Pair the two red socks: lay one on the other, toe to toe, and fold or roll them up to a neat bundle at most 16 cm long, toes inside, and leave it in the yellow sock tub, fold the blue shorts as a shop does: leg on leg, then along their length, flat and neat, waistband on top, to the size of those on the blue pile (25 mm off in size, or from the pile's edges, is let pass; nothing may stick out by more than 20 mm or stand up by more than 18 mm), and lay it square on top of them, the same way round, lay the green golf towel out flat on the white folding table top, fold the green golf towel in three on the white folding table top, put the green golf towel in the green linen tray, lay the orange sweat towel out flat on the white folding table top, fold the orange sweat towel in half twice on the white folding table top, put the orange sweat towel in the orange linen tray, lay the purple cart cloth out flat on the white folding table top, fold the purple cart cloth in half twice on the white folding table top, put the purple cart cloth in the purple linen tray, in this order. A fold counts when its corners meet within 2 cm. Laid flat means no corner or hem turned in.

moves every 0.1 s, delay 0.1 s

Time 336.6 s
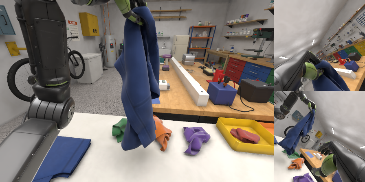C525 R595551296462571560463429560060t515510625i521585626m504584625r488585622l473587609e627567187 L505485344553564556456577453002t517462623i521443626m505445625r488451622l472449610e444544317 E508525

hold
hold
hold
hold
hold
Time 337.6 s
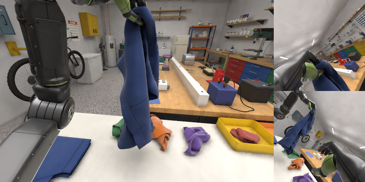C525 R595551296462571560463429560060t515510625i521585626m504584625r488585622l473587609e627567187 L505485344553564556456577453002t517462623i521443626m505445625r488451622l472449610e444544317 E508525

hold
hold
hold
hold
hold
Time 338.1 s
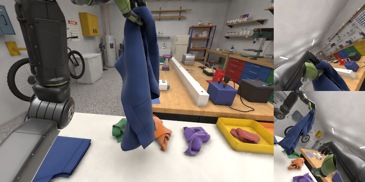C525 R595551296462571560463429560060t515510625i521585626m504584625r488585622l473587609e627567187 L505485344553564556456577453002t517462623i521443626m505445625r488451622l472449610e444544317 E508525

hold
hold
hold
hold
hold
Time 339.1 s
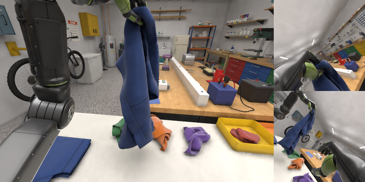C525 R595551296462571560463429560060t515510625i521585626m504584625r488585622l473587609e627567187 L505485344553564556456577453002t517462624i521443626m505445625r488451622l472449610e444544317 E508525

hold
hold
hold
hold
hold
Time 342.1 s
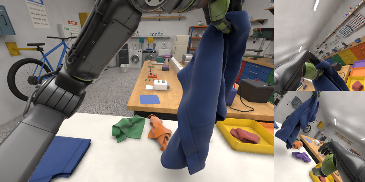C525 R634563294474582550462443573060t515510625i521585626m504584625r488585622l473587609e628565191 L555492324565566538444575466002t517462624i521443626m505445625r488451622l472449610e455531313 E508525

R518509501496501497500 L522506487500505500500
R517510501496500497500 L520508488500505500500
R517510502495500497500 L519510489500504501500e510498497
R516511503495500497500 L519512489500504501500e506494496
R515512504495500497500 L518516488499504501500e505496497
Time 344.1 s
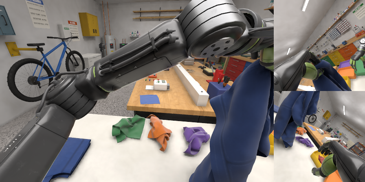C525 R654578298483593534458462582060t515510625i521585626m504584625r488585622l473587609e633560205 L577510312566570526435571473002t517462624i521443626m505445625r488451622l472449610e463530312 E508525

R499499499499500499500 L492504500500500501500
R499500499 L485511501500501501500
R498501499 L477517502500501501500
R497501499 L472521503499501502500
R497501499499500499500 L469524503499502502500
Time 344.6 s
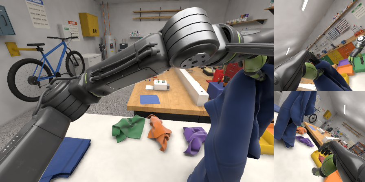C525 R654579298483593533457463583060t515510625i521585626m504584625r488585622l473587609e633560205 L570517313565572526433570474002t517462624i521443626m505445625r488451622l472449610e458533314 E508525

R498502499 L467527503499502502500
R498503499499500499500 L466528503499502503500e467518504
R497503499498500499500 L466527503499502503500e466517502
R497502499 L467528503500502503500e467519500
R497502500499500500500 L467528503500502503500e467519497
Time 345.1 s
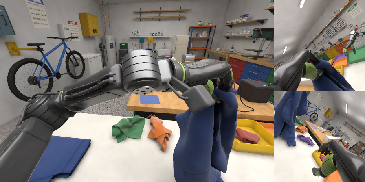C525 R653581298485594530457466584060t515510625i521585626m504584625r488585622l473587609e633560204 L553533315563574522430567475002t517462624i521444626m505445625r488451622l472449610e440545317 E508525

R497502499499501499500 L466529504499502503500
R497501499499501499500 L466528503499502503500
R497501499499500499500 L466528503499502503500
R496502500498500499500 L466528504499502503500
R496502500 L466529505499502503500
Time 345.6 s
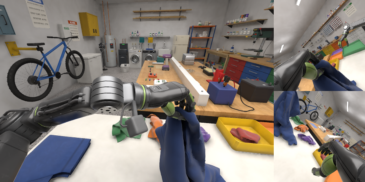C525 R652582298486595528457469585060t515510625i521585626m504584625r488585622l473587609e634560204 L533550317559578519425562477002t517462624i521444626m505445625r488451622l472449610e416558312 E508525

R496501500499500499500 L467529504499502503500
R495501500498500499500 L468528503499502503500e467511480
R494501501 L467527504499502503500e467509477
R494501501499500499500 L467527505499502503500e469509476
R493502501499500499500 L467529504499503503500e471509475
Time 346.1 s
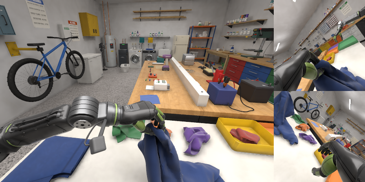C525 R650584299487596525457472586060t515510625i521585626m504584625r488585622l473587609e634560204 L517565320556581516422559478002t517462624i521444626m505445625r488451622l472449610e401565303 E508525

R493501502498500499500 L467529504499503503500
R492500502 L467528505500502503500
R491501502498500499500 L467528505500502503500
R491502502498500499500 L467529505499502503500
R490501503 L467529505499502503500
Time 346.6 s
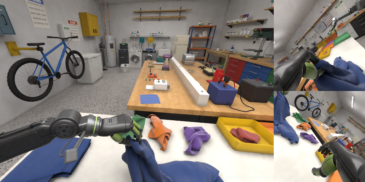C525 R647585300489597522456475587060t515510625i521585626m504584625r488585622l473587609e634559205 L499581322553584513418554481002t517462624i521444626m505445625r488451622l472449610e387569288 E508525

R490501503499500499500 L468530505500502503500
R490502503498500499500 L468530505500503504500
R490502503 L468531504499503504500
R490502503499500499500 L468530504499502503500
R491502503499500499500 L469531504500502503500
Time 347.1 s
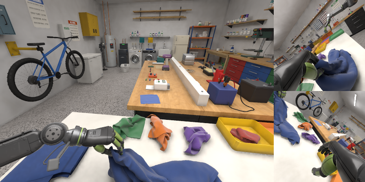C525 R642586302490598520456478587060t515510625i521585626m504584625r488585622l473587609e634559205 L482598325548587509414549483002t517462624i521444626m505445625r488451622l472449610e379572275 E508525

R490502503499500499500 L469531504500502504500
R489504504 L469531504500502504500e495497489
R489504504499500500500 L469531504500502504500e496497491
R489504504498500500500 L470532504499502504500e498500493
R488505504 L470533504499502504500
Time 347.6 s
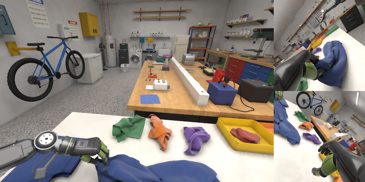C525 R637589304491598517456481588060t515510625i521585626m504584625r488585622l473587609e634559205 L466616327543590507411543486002t517462624i521444625m505445625r488451622l472449610e376572268 E508525

R488505505499500499500 L471532505500501504500
R489506504 L475529504500501504500
R491504504e501504502 L479523503500501503500
R493502502 L484516502499501502500
R495501501 L488511501499501502500
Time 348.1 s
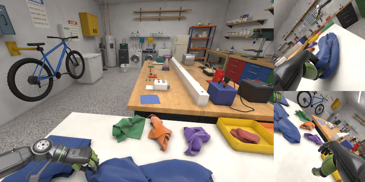C525 R632592306492598516456483588060t515510625i521585626m504584625r488585622l473587609e635558206 L452632329538592505408538488002t517462624i521444625m505445625r488451622l472449610e376574265 E508525

hold
L498501500
L499500500
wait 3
R500499501 L500500501
L501500501
Le500497501
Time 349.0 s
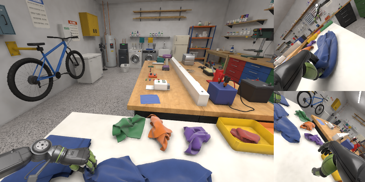C525 R631592307492598516456482588060t515510625i521585626m504584625r488585622l473587609e635559207 L450634330537593504408537489002t517462624i521444625m505445625r488451622l472449610e376576266 E508525

hold
hold
L499500500
E498509
E492532
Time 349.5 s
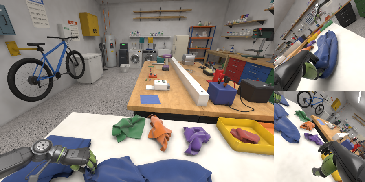C525 R631593307492598516456482588060t515510625i521585626m504584625r488585622l473587609e635559207 L450634330537593504408537489002t517462624i521444625m505445625r488451622l472449610e376575266 E508525

E483564
E476590
E474598
E477585
E485555
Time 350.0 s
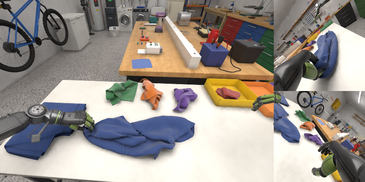C544 R624586321491598515448482584060t515510625i521585626m504584625r488585622l473587609e636551221 L442627328536593507409537481002t517462624i521444625m505445625r488451622l472449610e373568259 E503544

hold
hold
hold
hold
hold
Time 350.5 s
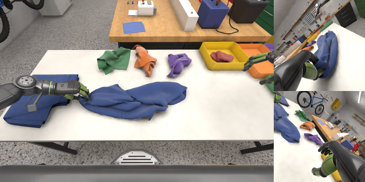C555 R619582330490598515444482581060t515510625i521585626m504584625r488585622l473587609e636548231 L437623328536593509410537476002t517462624i521444625m505445625r488451622l472449610e372565255 E500555

hold
L499500500501500500500
R498499500 L499499500t499490496i500507497m500502498r499497500l500497500
R496499500 L498498499t498505500i500494500m499491500r500490500l499489501
R493499500 L497496499t498506501m499493500l499486500
R489501500 L494492499t498519501i500481500m500483500r500482500l500479499
R484504499 L490487498500500501500t499510501i500492500m500495500r500491500l500492499
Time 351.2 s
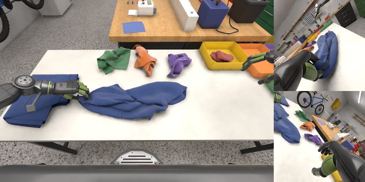C555 R617582330490598515444482581060t515510625i521585626m504584625r488585622l473587609e636548231 L436622328536593510410537476012t516466624i521439625m504438625r488442622l472437610e371564254 E500555

R477509499 L486478497499500503500t499516500i500486500m500486500r500485500l500486500
R471513499 L484470498498499505500t500516500i500486500m500485500r500483500l500484500
R469512500499500500500 L490469498498498507500m500485500
R470510500499500499500 L499472497498497507500r500489499l501492499
R469508502499500499500 L505472498498495506500t500503500
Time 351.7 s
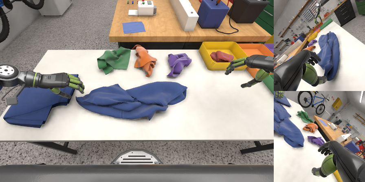C555 R603588330491599513444484581060t515510625i521585626m504584625r488585622l473587609e636548232 L430609327527596509408529474057t515489625i521417625m504417625r487418622l472414610e370557251 E500555

R469507503498499499500 L508472498498492506500
R468505503498499499500 L512473498497488507500
R468504502498500498500 L515475498497486507500
R471503503497500498500 L517478498497487506500
R475502503497500498500 L517480498497488505500
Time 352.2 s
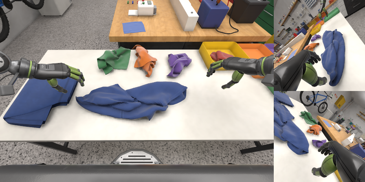C555 R586592331494599510443488581060t515510625i521585626m504584625r488585622l473587609e637547239 L435595326513599508412515455060t515491625i521416625m504416625r488415621l472414609e369552249 E500555

R482500503 L515485499497490503500
R488499502499500499500 L511490500498493502500
R494499500 L506495499499496501500
L502498499
hold
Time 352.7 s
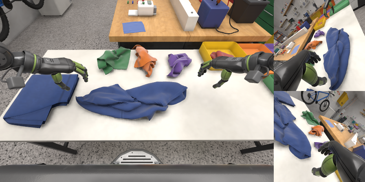C555 R579592332496600507443492582060t515510625i521585626m504584625r488585622l473587609e636548247 L441590325507600505419509443060t515491625i521416625m504416625r488415621l472414609e370553253 E500555

hold
hold
hold
R501500500
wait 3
R496502496501498501500t500502500i500499500m500499500l500499500
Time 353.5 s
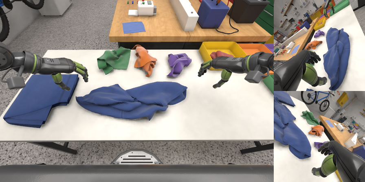C555 R579592333495600507443492582060t515510625i521585626m504584625r488585622l473587609e636548247 L441590325507600505419509443060t515491625i521416625m504416625r488415621l472414609e370554253 E500555

R492506491502496502500t500506500i500497500m500498500r500499500l500498500
R488509487504495503500t500502500i500499500m500499500
R485511484505493504500t500506500i500496500m500497500r500498500l500498500
R483513482505492504500t500498500i500499500m500499500
R481515481505492505500t500499500i500500499r500498500
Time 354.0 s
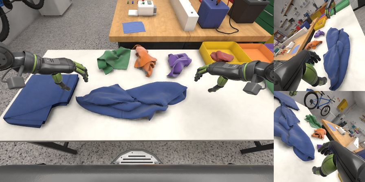C555 R574596328491599511437485576054t515514625i521583626m504583625r488584622l473585609e636548242 L441590325507600505419509443060t515491625i521416625m504416625r488415621l472414609e370553253 E500555

R481516481506491506500i500500499m500499500
R482515481506491506500r500498500l500499500
R482515481505492505500t500505499i500497500
R481515481504492505500t500500499i500500501r500498500l500498500
R484514483504492505500t500504500i500497501m500498500
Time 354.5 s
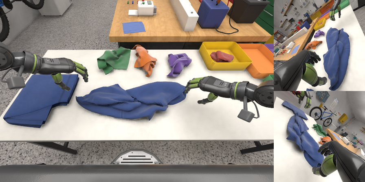C555 R563605318479596519428471563053t515514625i521581625m504581625r488582622l473584609e637548237 L441590325507600505419509443060t515491625i521416625m504416625r488415621l472414609e370554253 E500555

R486512486503493505500t500499500i500500501m500499500
R490508490502496504500i500499500m500499500
R494505494501497502500
R497502497501498501500t500499500
hold
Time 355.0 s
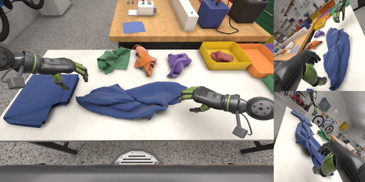C555 R556611311470593521424463554050t515515624i521579626m504580625r488580622l473582609e637548237 L441590325507600505419509443060t515491625i521416625m504416625r488415621l472414609e370554253 E500555

hold
hold
R500498505499503499500m500499500r500499500 L501499506500498500500i500499500m500499500l500499500
R500497512498506498500t500501500i500499500l500499500 L503499514501495499500t500501500i500498500m500498500r500499500l500498500
R500496518497508497500m500499500 L505500522501493498500l500499500
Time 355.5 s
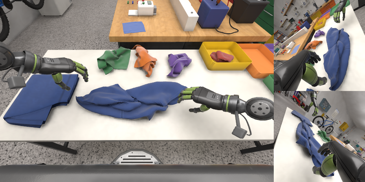C555 R556610312470593521425463555050t515515624i521579626m504580625r488580622l473582609e637548238 L441590326507600506419509442060t515491625i521416625m504416625r488415621l472413609e370554254 E500555

R502495524496510496500r500499500l500498500 L506500527501492498500t500502500i500497500m500498500r500497500l501500500
R502494528496512495500t500505500i500497500m500498500 L507500530502490498500i500498500l500499500
R501495529496514495500t500501500i500499500m500499500r500498500 L508501531502489498500t500503500i500498500m500498500l501500500
R501495529496514496500t500505500i500497500m500498500 L509501532503489498500r500499500
R501496529496513496500t500499500i500500499m500499500 L508501532503490499500i500498500m500498500r500498500l500499500
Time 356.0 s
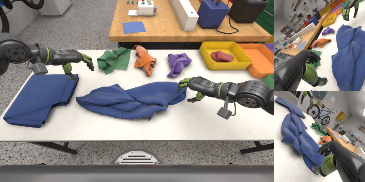C555 R557608326483597519436474573045t515518624i521577626m504578625r488578622l473580609e635552252 L445590343510599510432514428066t515494625i521413625m504413625r488412621l473412609e375561267 E500555

R500497528496513496500i500500499 L508502532503490499500l500499500
R500497527496513497500i500501500 L509502532503490498500t500501500l500498500
R500497526496512497500 L509501532503490498500m500499500l500498499
R499498525496511498500 L508501531503490499500
R499499527496511498500 L509502531503490499500
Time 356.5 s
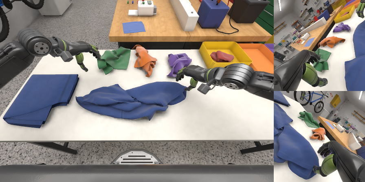C555 R558608340492599514452484586045t515517624i521577625m504577625r488578622l473580609e632554264 L449592359511598515446519418069t515495625i521411625m504411625r487410621l473410609e381566277 E500555

R498500528496511498500e486501530 L509503532503490499500l499497499e518505522
R497501529496511498500e484500531 L510504534503489499500
R496502531497512498500 L510505535504488499500
R495503531497512498500 L511507535504488499500
R494504530496511499500 L511507535504489499500
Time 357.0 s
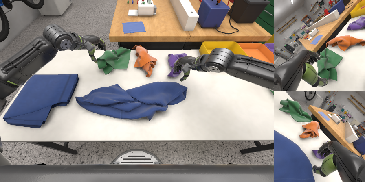C555 R556609358498600507474493596045t515517624i521577625m504577625r488578622l473580609e622556283 L455595380509597523466524409069t515495625i521411625m504411625r487410621l473411609e395571292 E500555

R495505527496510499500 L511509533504490499500
R495506524497509499500 L509510530504491499500
R496507519498508499500 L507511526503493500500
R496509514499507499500 L505513521502494500500
R498510507500506500500 L503515516
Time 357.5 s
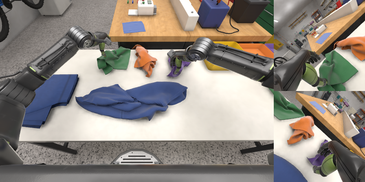C555 R554612370500600500490500599045t515517624i521577625m504577625r488578622l473580609e613558293 L460600396506596529480529406069t515495625i521411625m504411625r487410621l473411609e406574299 E500555

R499511502500505500500 L501519511501499500500
R499514500500504500500e495504503 L500524508e509507502
R499517499501503500500 L500529506501500500500e508509500
R500517499501502500500 L499530504e508511499
R500517499 L499528502e507511498
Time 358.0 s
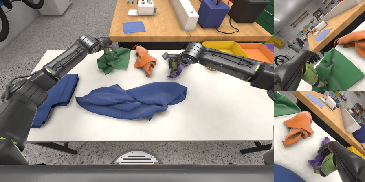C555 R553620373500600500499500600045t515517624i521577625m504577625r488578622l473580609e610561296 L461612403505595530483530406069t515495625i521411625m504411625r487410621l473411609e412578302 E500555

R500511500500501500500 L500520500
R500508499 L500514499
hold
L500503499
Lt500501499
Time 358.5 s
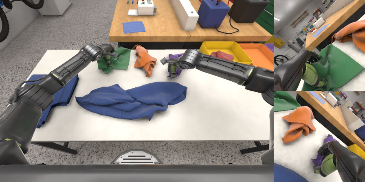C555 R553626373500600500500500600045t515517624i521577625m504577625r488578622l473580609e609564296 L461622404505595530483531406069t515495625i521411625m504411625r487410621l473411609e414582301 E500555

hold
L499502499
R499499499 Lt500501500
L499502499t500495501i500505500m500505500r500506500l499503500
L499503499
R500500499 L499505499t500493500i500511500m500511500r500511500l500508500
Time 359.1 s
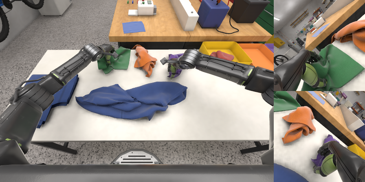C555 R553626373500600500500500600045t515517624i521577625m504577625r488578622l473580609e609564296 L461622405505595530483531406066t515494624i521413625m504413625r488413621l473413610e415582301 E500555

L499506500t500495500i500505500m500505500r500505500
L499506500t500488500i500512500m500512500r500511500l500505498
R499500500 L500505499t500488500i500505500m500505500r500505500l499506499
L500506499t500488500i500512500m500512500r500512500l499510500
R499500499 L500507499t501489500i500505500m500506500r500510500l500505500
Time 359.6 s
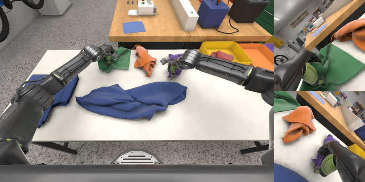C555 R553627373500600500500500600045t515517624i521577625m504577625r488578622l473580609e608564296 L461623405505595530483530406045t514485624i521426625m504423626r487424621l473423609e415582301 E500555

R500500499 L500507499t501489500i500512500m500513500r500512500l500512500
L499508500t501501500i500506500m500513499r500511500l500505500
R500500500 L499509500i500506500m500507499r500507499l500505500
L499510499i500506500m501502499r500508499l500506500
R499500500 L499511498500499500500i500506500r501503499
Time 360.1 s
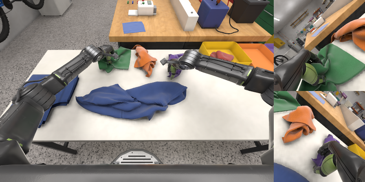C555 R553627373500600500500500600045t515517624i521577625m504577625r488578622l473580609e608564297 L461624406505595531483531406034t514484624i521437626m503433627r487434622l472434609e416583302 E500555

Li500506500m501501499l500506500
Li500507499l500506500
Li500508499l500506500
Li500508499r500503499l500506500
Li499508499l501506500
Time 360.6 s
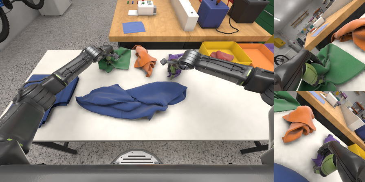C555 R553627373500600500500500600045t515517624i521577625m504577625r488578622l473580609e608564297 L461624406505595531484531406031t514484624i522443626m504432626r487434622l472444610e416583302 E500555

Li499509498r500502499l501506499
Lt501494500i499505498m500502499l501499499
Lt502489499i499507497m500504499
Lt502484498i499508497m500505499
R499499500
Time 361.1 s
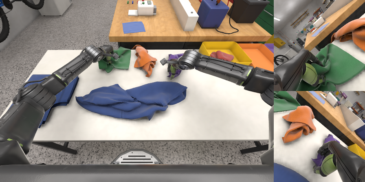C555 R553627373500600500500500600045t515517624i521577625m504577625r488578622l473580609e608564297 L461624406505595531484531406027t514483624i521448626m504433625r487433622l472445609e416583302 E500555

Ll500501500
R499500500 Lt502486498i500507497
R499501500 Lm500505498l500502500
R499502500 Lm500505499
R499502499 Li499505498
R499502499
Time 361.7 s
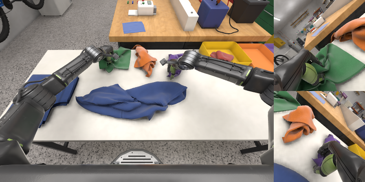C555 R553628374500600500500500600045t515517624i521577625m504577625r488578622l473580609e608564297 L461624406505595531484531406019t515478624i521452624m504435625r487433622l472446609e416583302 E500555

R500502500 Ll501501500
R500502500 Lt501488498i500506498
Lm500505498
Rm500501500
Li499506498m500506499l501502500
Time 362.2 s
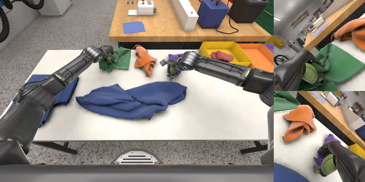C555 R553628374500600500500500600045t515517624i521577625m504576625r488578622l473580609e608565297 L461624406505595531484531406017t515475623i521453625m504435626r487433622l472446609e416583302 E500555

R499501499
Rr500495500l500495500
R499501500t500505500i500498500m500500501r500494500l500493500 Lt501489498i499506497m500506498l501502500
Rt500503500i500496500m500498501r500497500l500497500
Rt500504500i500498500m500500501r500497500l500497500
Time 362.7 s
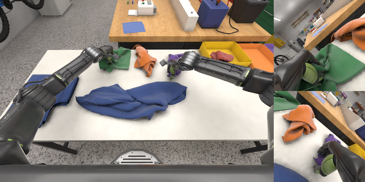C555 R553629374500600500500500600042t515519624i521576625m504575625r488573622l473575609e608565297 L461624406505595531484532407015t515475624i520453624m504436626r487434622l472448610e416583302 E500555

Rt500499500r499500500l500500501
Rt500504500i500498500m500499500r500496500l500497500
R500502499t500503500i500496500m500496500r500499500l500499500
R500502500t500504500i500498500m500499500r500497500l500497500
Rt500501500i500498500m500497500r500500499l499500500
Rt500503499i500498499m500500501r500497500l500497500
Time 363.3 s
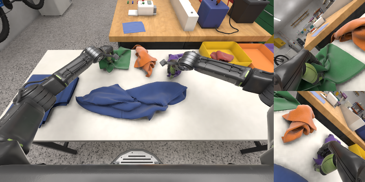C555 R553629374500600500500500600034t515523624i521572625m504573625r488570622l473572609e608565297 L461624406505595531484532407014t515474624i520453624m504436626r487434622l472448610e416583302 E500555

R499502499t500508498i500496499m500499500r500497500l500497500
Rt501511498i500494499m500498500
hold
R500503499t500506499m500498500r500498500l500499500
Rt500504499i500497500m500497500r500498500l500498500
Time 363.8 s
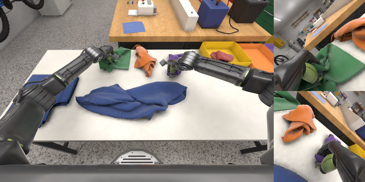C555 R553629374500600500500500600020t516533622i521565624m504571624r488567622l472569609e608565297 L461624406505595531484532407014t515474624i520453624m504436626r487434622l472448610e416583302 E500555

R500502499r500497500l500497500
Rt500503500m500497501
R499502500i500498500r500498500l500498500
R499503500t500502500m500498501r500498500l500498500
Rt500503499i500497499m500498500r500497500l500497500
